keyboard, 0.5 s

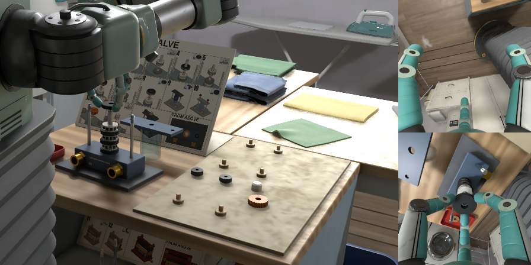R -177 395 1322, 0 100 0, -52 0 -86, 38, tips 0 -27 146, 24 13 147, -23 14 146. L -612 253 1231, 0 100 0, 99 0 -15, 142, tips 0 82 147, 71 -41 147, -71 -41 147. Base. Camera 1429, 2 33 95, 100 -7 0

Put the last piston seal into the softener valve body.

R> a1 f7 x15
